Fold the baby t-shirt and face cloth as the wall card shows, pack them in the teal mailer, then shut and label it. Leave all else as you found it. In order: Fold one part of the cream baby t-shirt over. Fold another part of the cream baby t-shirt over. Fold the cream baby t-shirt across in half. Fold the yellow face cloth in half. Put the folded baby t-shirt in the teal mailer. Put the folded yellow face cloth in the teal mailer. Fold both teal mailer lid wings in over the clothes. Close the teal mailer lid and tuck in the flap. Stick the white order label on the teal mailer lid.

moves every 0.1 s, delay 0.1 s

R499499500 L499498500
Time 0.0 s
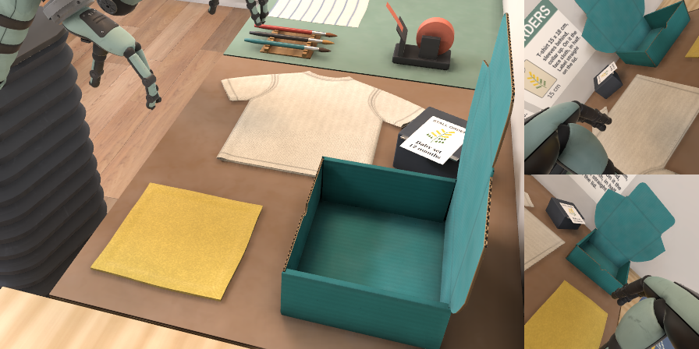C539 R452604422500600500590500456081t513490603i518589604m503590605e382615428 L486614506500600500410500544081t513510603i518411604m503410605e421621546

Re500500494
Re500500486
R498498499e501499484
Re500499490
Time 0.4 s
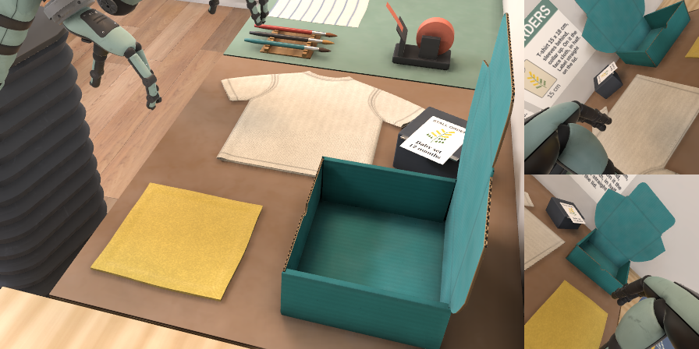C539 R452604422500600500590500456081t513490603i518589604m503590605e382615425 L486614506500600500410500544081t513510603i518411604m503410605e421621546

hold
hold
hold
B502503502
B508511507
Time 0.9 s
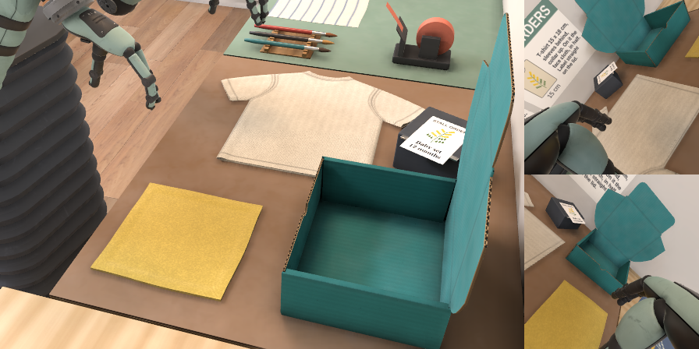C539 R452604422500600500590500456081t513490603i518589604m503590605e382615423 L486614506500600500410500544081t513510603i518411604m503410605e421620546

B517522515
B525532522
B530540527
B534545530
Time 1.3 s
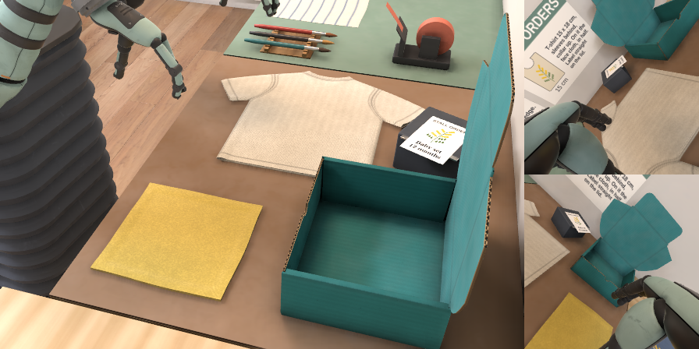C539 R463604430501600500592500460081t513490603i518589604m503590605e395615429 L493613515500600501408500540081t513510603i518411604m503410605e429620554

B535547531
L497498499 B533545530
B529539526
B523530521
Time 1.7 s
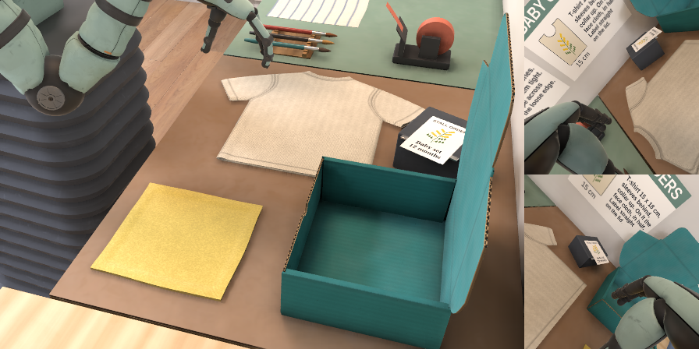C539 R492605453499600500595500469081t513490603i518589604m503590605e422615444 L514615541499600500405499531081t513510603i518411604m503410605e444620571

B516521514
B507510506
R496498497
hold
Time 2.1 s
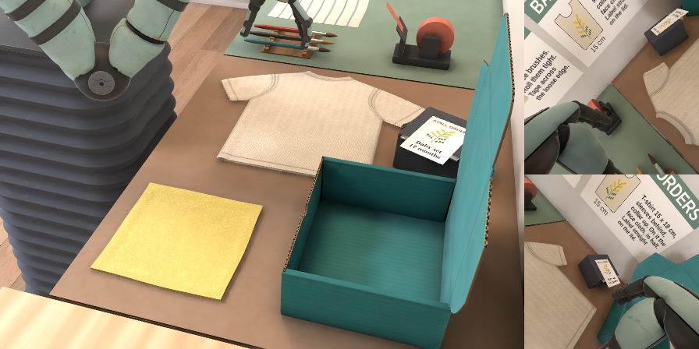C539 R504605465500600500596500473081t513490603i518589604m503590605e434615452 L522615553499600500404499527081t513510603i518411604m503410605e450621580

hold
hold
hold
R501501501 L501501501
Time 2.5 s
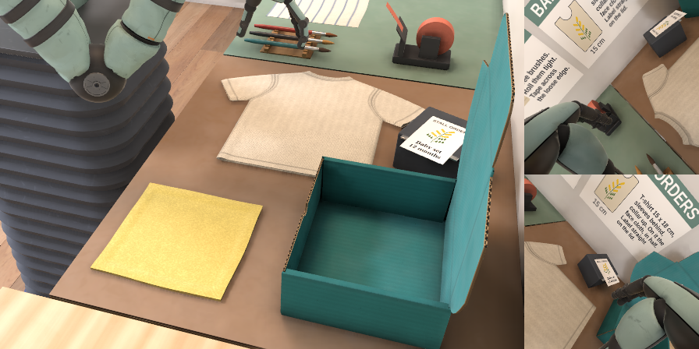C539 R503604464500600500596500473081t513490603i518589604m503590605e434615452 L520614552500600500404500527081t513510603i518411604m503410605e450620580

R498507499e504507484 L498506499e502505512
R497515498e506515481 L497514498e505511521
R498522498e505522489 L498522498e505515524
R500525499e504522487 L500525500500500500500e504513526
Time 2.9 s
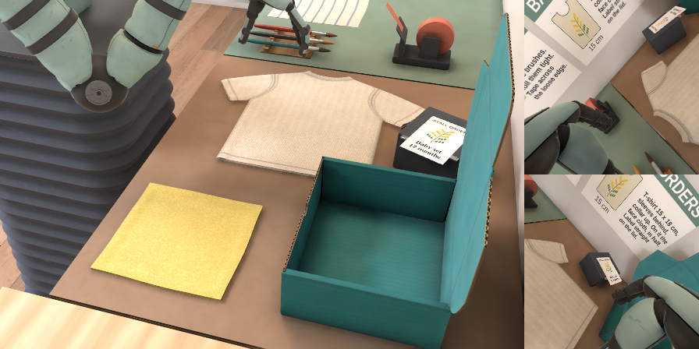C539 R503609464500600500596500473081t513490603i518589604m503590605e435618447 L521619552500600500404499527081t513510603i518411604m503410605e451623585

R500522500500500501500e504522491 L500522500e505512524
R499519500e504522499 L499519500e506510523
R498517500e503523503 L498517500e508508524
R498515500e506522499 L498515500e511503528
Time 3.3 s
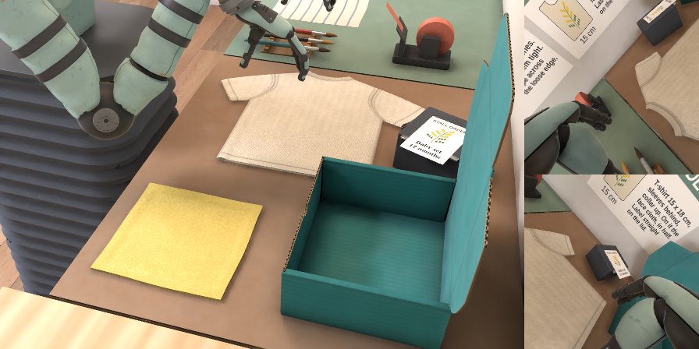C539 R503618464499600500596501473081t513490603i518589604m503590605e437628444 L521628552500600501404499527081t513510603i518411604m503410605e452628596

R499510499500500499500e508521506 L498510500e516497531
R499503499e505512508 L499503499e514487528
Le507487516
hold
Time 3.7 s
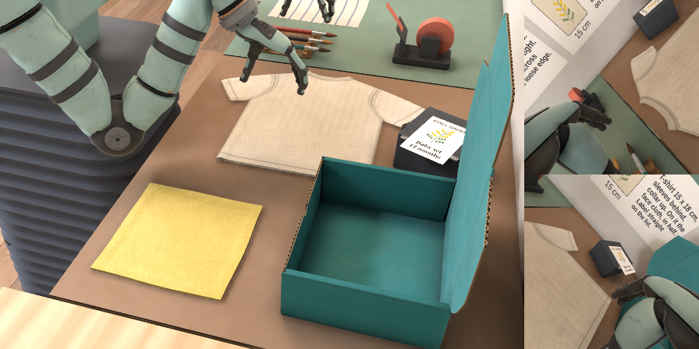C539 R503625464500600500596500473081t513490603i518589604m503590605e439637447 L521635552500600501404499527081t513510603i518411604m503410605e458627609

R497499499
hold
R500500499t500502501i500498501m500497500 L500499498t500498501i500502501m500503500
R505502497t500508501i500492501m500492500 L505500492500501500500t500492501i500508501m500508500
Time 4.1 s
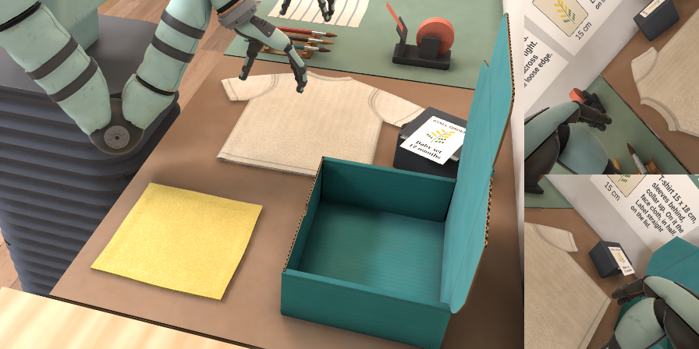C539 R503624464500600500596500473081t513490603i518589604m503590605e439636446 L521634552500600500404500527081t513510603i518411604m503410605e458625610

R509504494t500511501i500489501m500488500 L510500485500502500500t500489501i500511501m500512500
R512506492t500512500i500488500m500488500e508492468 L514500479500503500500t500488500i500512500m500512500
R514507492t500512500i500489500m500488500e510488461 L516501476500504500500t500488500i500511500m500512500
R516508490t500512500i500489500m500488500e509487466 L518501473500504499500t500488500i500511500m500512500
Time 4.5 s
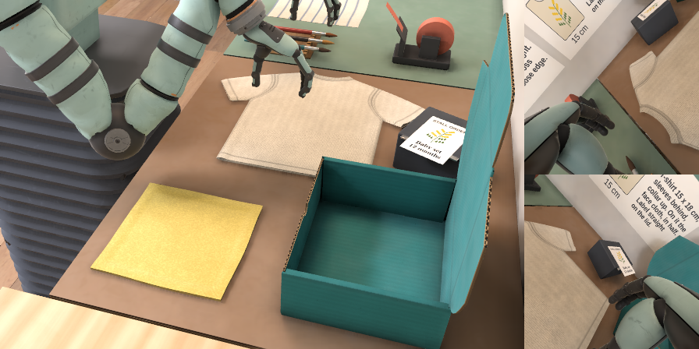C539 R507626462500600499596500473065t513500605i518577606m503578605e441634438 L525635547499600500404499529065t513500605i518423605m503422605e464626605

R518508489t500514500i500488500m500488500 L519501471499504499500t500488500i500512500m500512500
R518509489t500508500i500492500 L520501470499504499500i500504500m500502500
R519509490t500509499i500496499m500498499e504493487 L521501470500504499500t500499500i500501500m500501500
R519509490t500499500i500498500m500498500e504493490 L522501469499505500500t500501500i500501500m500501500
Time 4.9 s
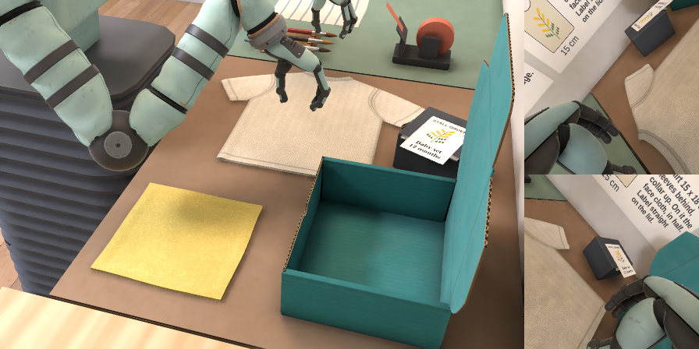C539 R515631458499600499596500473037t513515605i518564606m503564605e445629427 L535636534500600500406499535039t513486605i518435606m504435605e474626595

R519510489t500501500i500499500 L522502470499505500500t501489498i500510498m500506499
R518510490501500499500t501510498i500491499m500495499 L521502470500504499500t500499500i500503500m500502500
R516510491t500501500i500498500m500498500 L519502472500504499500t500494499i500504499m500503499
R514509491t500507499i500495499m500497499 L518503474499504499500t499503501i500497501m500500501
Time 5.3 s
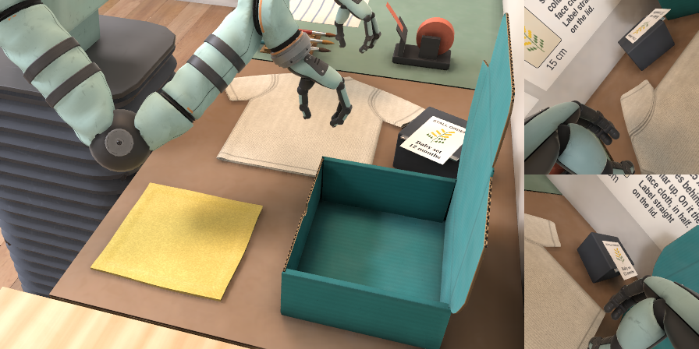C539 R524636454499600500596501473030t513518604i518560605m503562605e447626423 L545638521499600501409499542030t513481604i518441605m504437605e483624584

R513509493t499497501i500503501m500500501 L517503477499504499500
R511509494 L515504479499504499500
R510509494 L514506480499504499500t500501500i500499500
R510510494t500498500i500501500 L514508481500504499500
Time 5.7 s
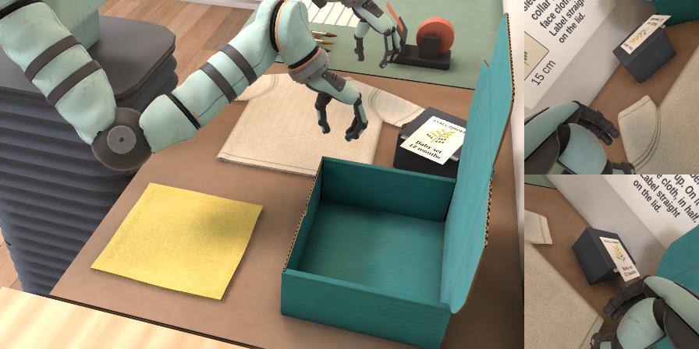C539 R531641450500600500596500473027t513520604i518559606m503560605e449624421 L553640511499600500412499547034t513484605i518438606m504437606e489621575

R509511494 L514509481500503499500
R509511495 L514510481499503499500
R509511495 L514511483499504499500m500500499
R508510496 L512512484500504500500
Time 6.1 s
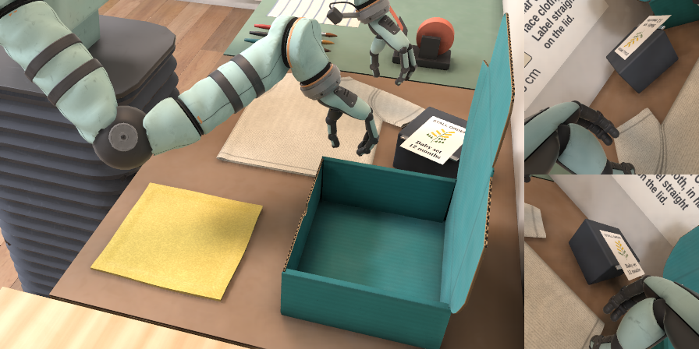C539 R536646448500600500596500473029t512519604i518560606m503560606e450622420 L560645502500600500415500552034t513484605i518438605m504437606e493619567

R507509496 L511511485500503500500
R506508496 L511510486499502499500
R505508497 L509509488499502499500
R504506498 L507507491500502499500
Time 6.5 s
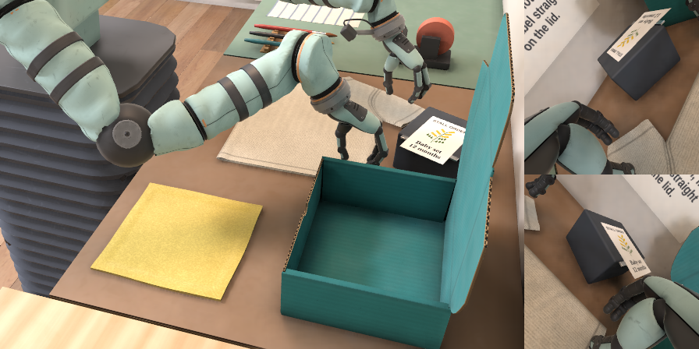C539 R540651446500600500596500473029t512518604i518560606m503560606e451622420 L566650495499600500417499556034t513484605i518437605m504437605e495615560

R503503498 L505505493
R501501499
hold
L499498500
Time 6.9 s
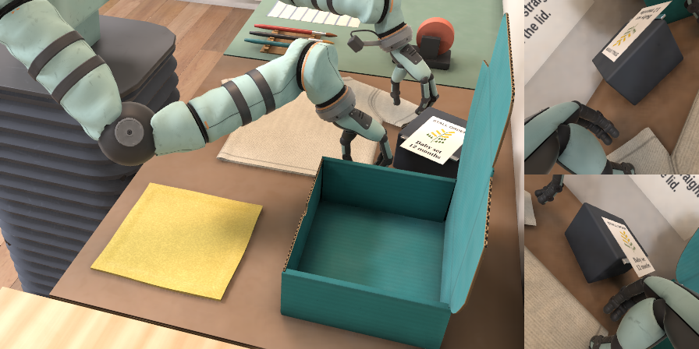C539 R541653445500600500596500473029t512518604i518560606m503560606e451621420 L569653492500600500418500558034t513484605i518437605m504437605e496614556

hold
L499499501500501500500
hold
hold
L499498500
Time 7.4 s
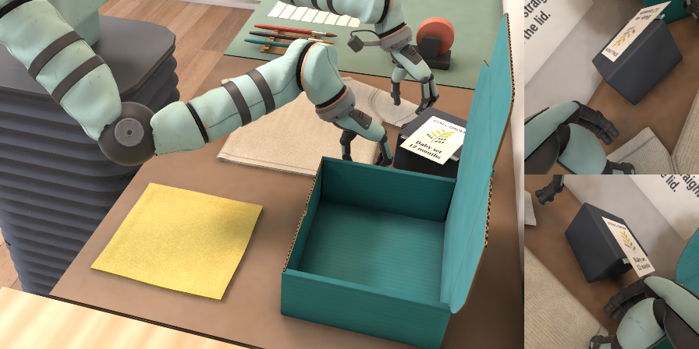C539 R541653445500600500596500473029t512518604i518560606m503560606e451621420 L569653492500600500419500558034t513484605i518437605m504437605e496614556

hold
R498498501
R498497501
hold
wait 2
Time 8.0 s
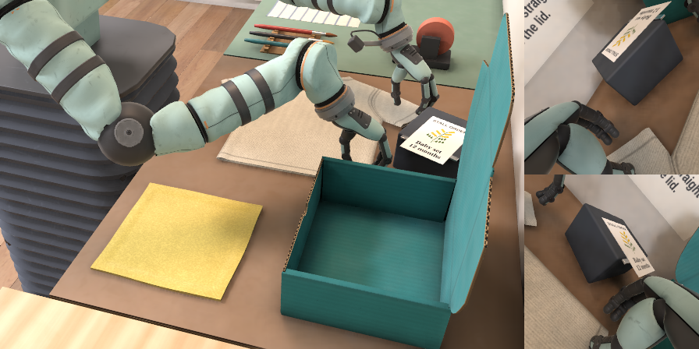C539 R541653445500600500596500473029t512518604i518560606m503560606e451621420 L569653492500600500419500558034t513484605i518437605m504437605e496613556

R499500501 L497500502500501500500
R499501501 L495501503500502500500
R498502501 L495502504499503500500
R498503501 L495504504500504500500
R499504501 L495504503500504500500
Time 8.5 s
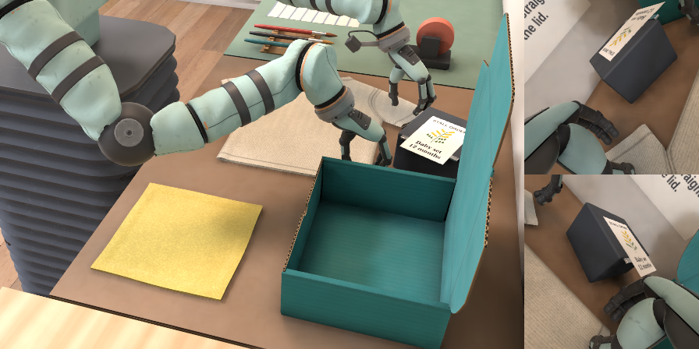C539 R541654445500600500596500473029t512518604i518560606m503560606e451622421 L568654492500600500420500560034t513484605i518437605m504437605e496615558

R499503501 L496502502
R499502501 L497502501
R499502500 L498502501
R499502500 L499501501
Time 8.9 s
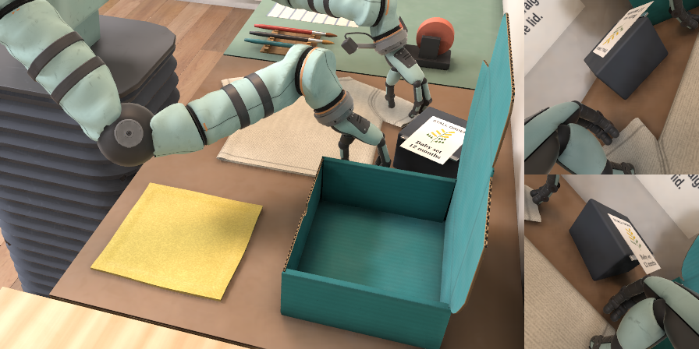C539 R541656446500600500596500473029t512518604i518560606m503560606e451622421 L567656494500600500423500563034t513484605i518437605m504437605e495616559

R499501500 L499501500
R499500500 L499501500
R499500500
hold
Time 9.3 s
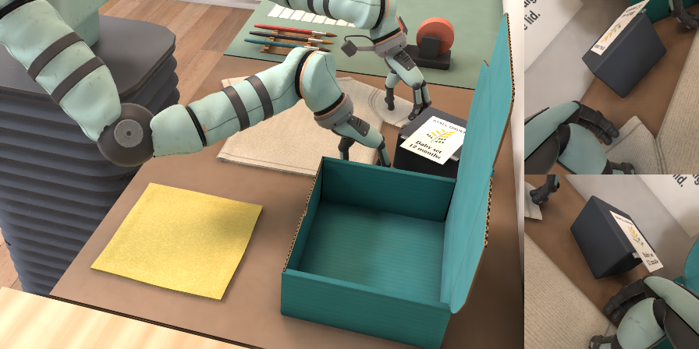C539 R541657446500600500596500473029t512518604i518560606m503560606e451622421 L567658494500600500423500563034t513484605i518438605m504437605e495616559

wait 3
L498498500
L498497501
hold
hold
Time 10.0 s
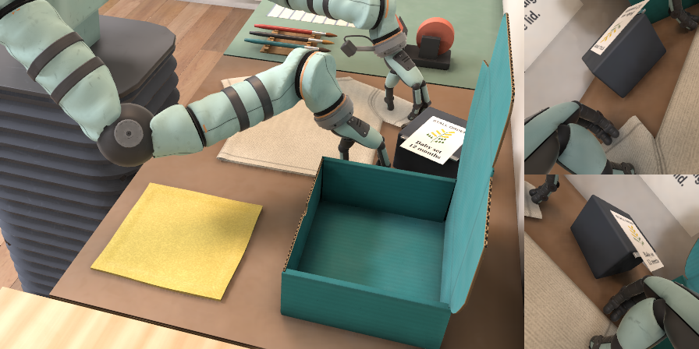C539 R541658446500600500596500473029t512518604i518560606m503560606e451622421 L566657494500600500423500563034t513484605i518438605m504437605e495616559

hold
R499499500 L498499500
R499500500t501500501 L498500500
R498501500 L499501500
R498502500 L499501500
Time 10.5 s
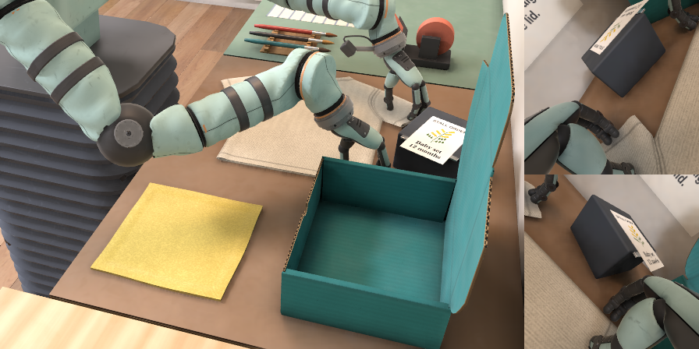C539 R541658446500600500596500473029t513518605i518560606m503560606e450622421 L566658494500600500423500563034t513484605i518437605m504437605e495616559

R499502500
hold
Lm500500501
hold
Rt500504500i500496500m500497500 Lt500497500i500503500m500502500
R498502500t500506500i500494500m500494500 L498500501t500495500i500505500m500505500
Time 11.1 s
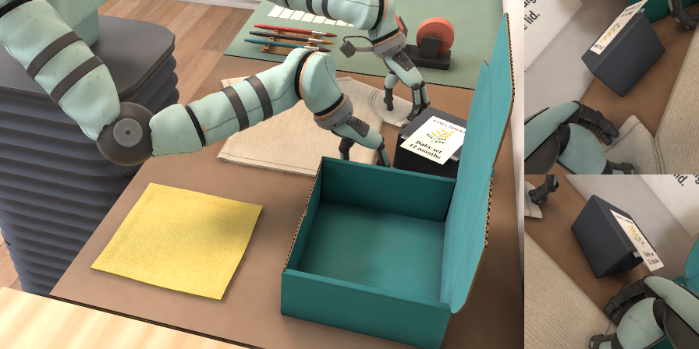C539 R541658446500600501596500473029t513519605i518560606m503560606e451622421 L566658494500600500423500563034t513484604i518437605m504437605e495616559

Ri500494500 Li500505500m500505500
R497502500t500507500i500494500m500494500 L498500502t500495500i500505500m500505500
R497502501t500507500i500494500m500494500 L498500502t500495500i500505500m500505500
R497502501t500508500i500494500m500494500 L497500502i500505500m500505500
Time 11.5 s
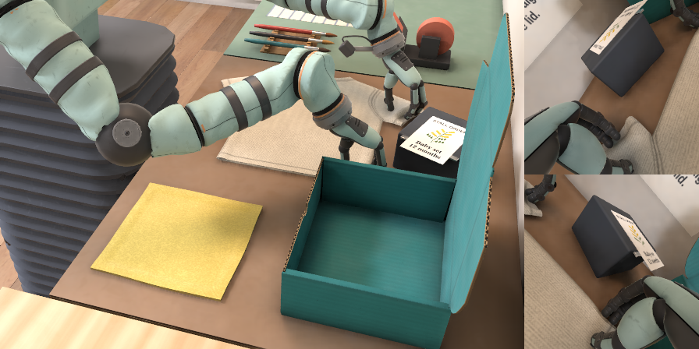C539 R540658446500600501596500473020t512522605i518555606m503555606e450622421 L566658494500600500423500563026t513480605i518442605m504442605e494617559

R497502500t501508499i500494500m500494500 L497500502t500496500i500505500m500505500
R497501500t501509499i500493500m500494500 L498500502t500496500i500505500m500505500
R497501500t501503499i500493500m500494500 L498500502t500495500i500506500m500505500
R497501500i500492498m500494499 L498500502t500495500i500506500m500505500
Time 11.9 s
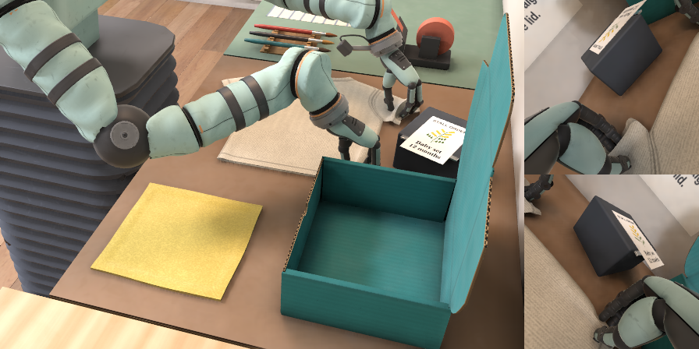C539 R539658447500600501596500473005t512529605i518547606m503547606e449623421 L565658495500600500423500563014t513475605i518448606m504448605e494617560

Ri500493497m500493499 L498500502t500495500i500506500m500505500
Ri500496499m500493499 Lt500495500i500506500m500505500
Rt501514496i499491497m500496498 Lt500494500i500507499m500505500
Rt503526489i497484492m501493495 Lt500493500i500507498m500505500
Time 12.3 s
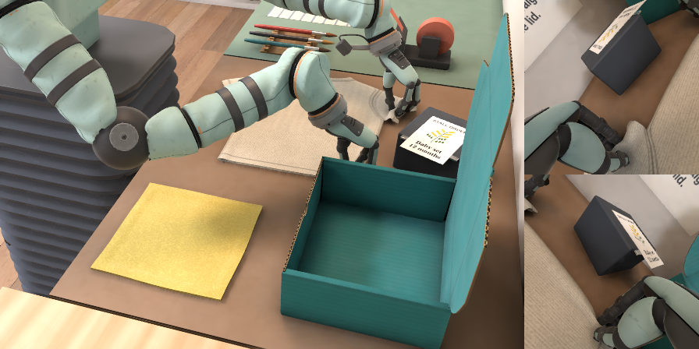C539 R539658446500600501596500473000t512528605i518540605m503541606e449623421 L564658495500600500423500563004t513470605i518454606m504454605e494618561

Rt505535482i496478487m501490492 Lt500492499i500507498m500506499
Rm501490494 L499501501t500497499i500503499m500507499
Rm500490494 Lt501482494i498511496m500506497
Lt503470487i497518491m501509494
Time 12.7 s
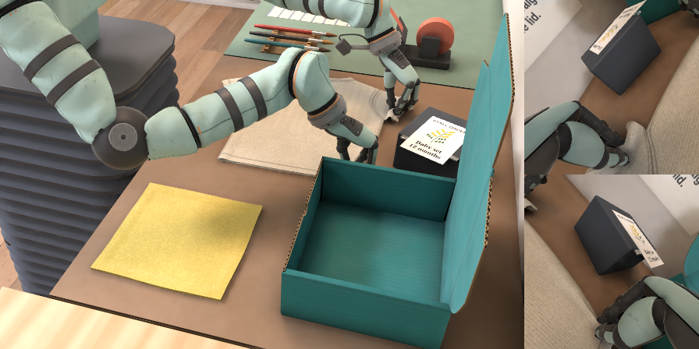C539 R538658447500600501596500473000t512531604i518540605m504541605e449624421 L564658495500600500423500563000t512470606i519456606m503457606e494618561

Lt505461480i497524487m501511492
Lt505462480i497524487
hold
hold
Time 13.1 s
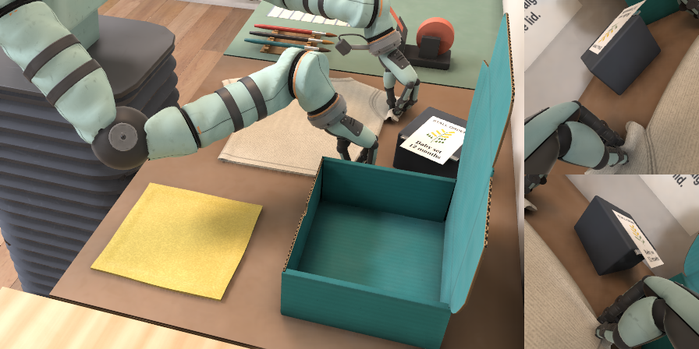C539 R538658447500600500596500473000t513532604i518540605m505541605e449624421 L564658495500600500423500563000t513468606i518457606m505458606e493618561

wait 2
R498499500 L498497501500499499500
R497497501499500498500 L496492502499498499500
R497494501499500497500 L494488502498498498500
R496492501499500497500 L493486502498497498500
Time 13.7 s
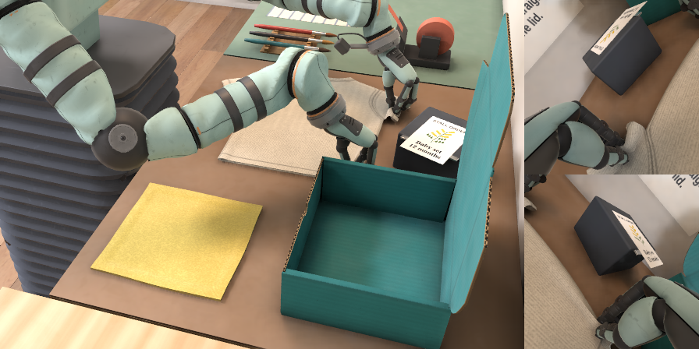C539 R538658447500600500596500473000t512532604i518540605m505541605e448624421 L564657496501600500422501563000t513468606i518457606m505458606e493619562

R495491501499500497500 L492484502498496498500
R496492501499500497500e498499495 L492484503498496498500
R496493501499500497500 L492487503498496497500
R496494501499500497500 L492488502498496497500
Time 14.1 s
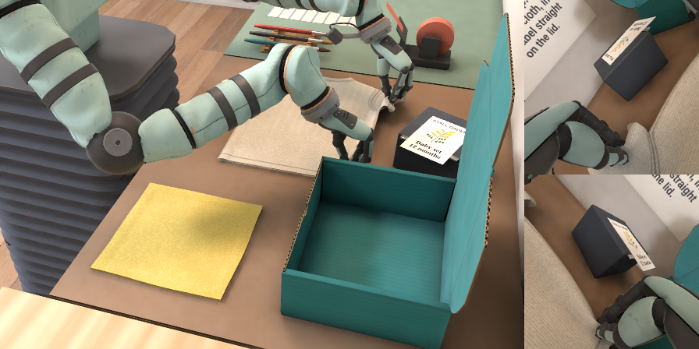C539 R537655447505600499596495473000t512532604i518540605m505541605e447625419 L561651496504600497419505559000t513468606i518457606m505458606e491621565

R495494501499500497500t505532483 L490489503498496497500
R494495501499500496500 L488491504498496497500
R493495502499500495500 L487491504498495496500
R493495502499500495500 L485491505498495495500
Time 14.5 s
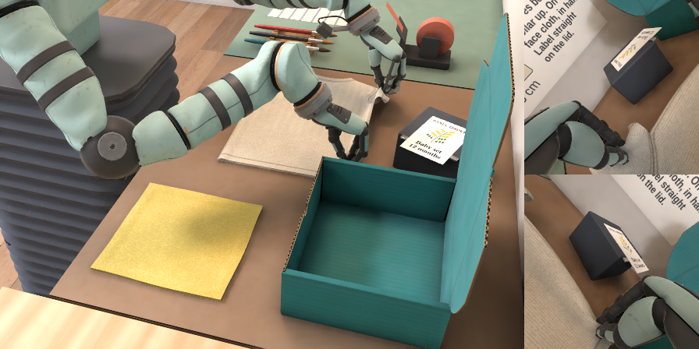C539 R535652447511599497596488473000t512532604i518540605m505541605e444626418 L557646498510599494416512552000t513468606i519457606m505457606e488624568

R493495502498500495500 L484492505498495495500
R493495502498500495500 L484493505497495496500
R493497502499500495500 L485494505497495496500
R494497502499500495500 L486494504498495496500
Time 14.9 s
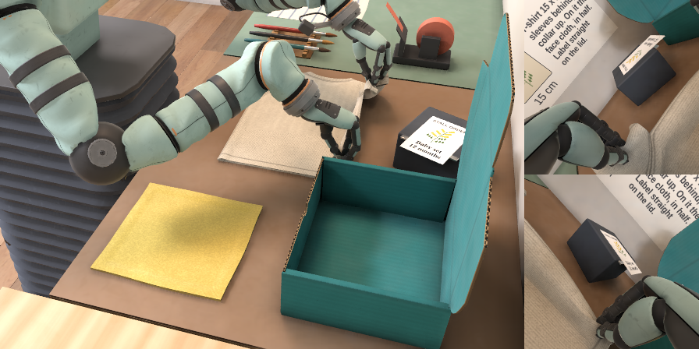C539 R533651448519598495594480473000t512532604i518540605m505542606e441628417 L551643500518598491413520545000t512468606i519456606m505457606e482629571

R494497501499500496500 L489495503499496497500
R495497501499500498500 L491496502499497498500
R498498501499500499500
hold
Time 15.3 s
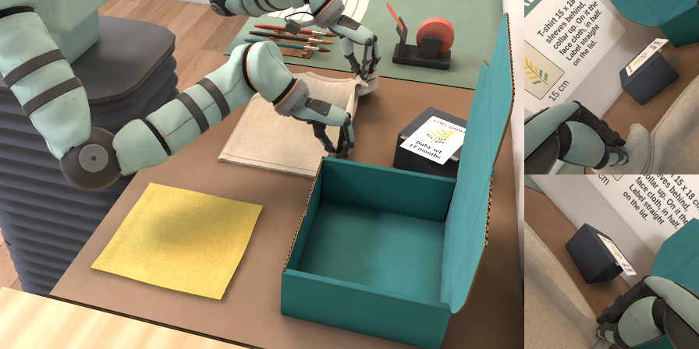C539 R531650449524597494593475474000t512532604i518540605m505542606e438629416 L546641501523597490411525539000t512468606i519456606m505457606e477632572

hold
hold
R496499501500500498500 L493500502499498498500
R493499502499500496500 L488501504498496496500
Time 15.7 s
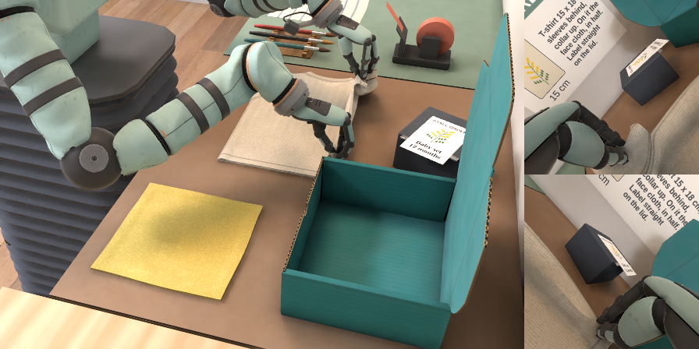C539 R531650449525597493593474474000t512532604i518540605m505542606e438629416 L546641501523597490411525539000t512468606i519456606m505457606e477632572

R492499502498500495500 L484501504498495495500
R492499502498500494500 L482502505498494494500
R491500502498500494500 L482504505498493494500
R491500502498500494500 L482504505498493494500
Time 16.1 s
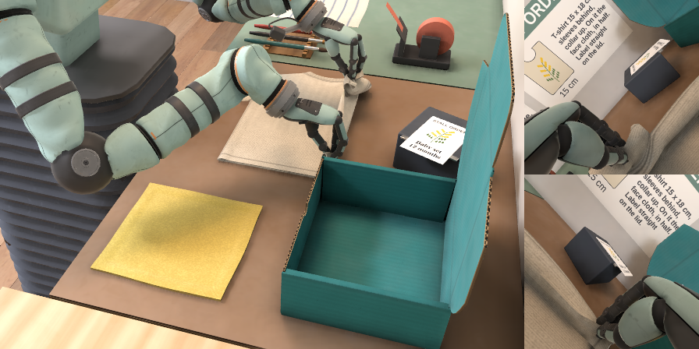C539 R528650449532594491591467474000t512532604i518540605m505542606e434631416 L540642503531594489411533531000t512468606i519456606m505457606e469637573

R492500502498500494500 L483504504498494494500
R492500503499500494500 L484504504499495494500
R493500503499500495500 L486505504499496495500e487504505
R494501502499500496500 L488506503499496496500
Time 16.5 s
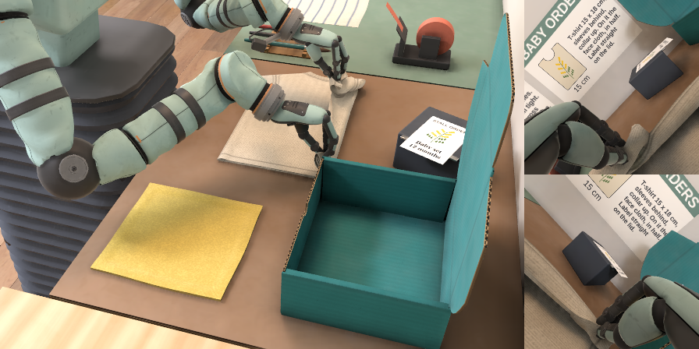C539 R525650450540591489587458475000t511532604i518540605m505542606e429633415 L533645504540591490412542522000t512468606i519456606m505457606e459641574

R495502501499500496500 L490507503499496496500
R495503501499500496500 L490507503499496496500
R494503501498500497500 L490508503500497497500
R495503501498500497500 L490509502500497497500
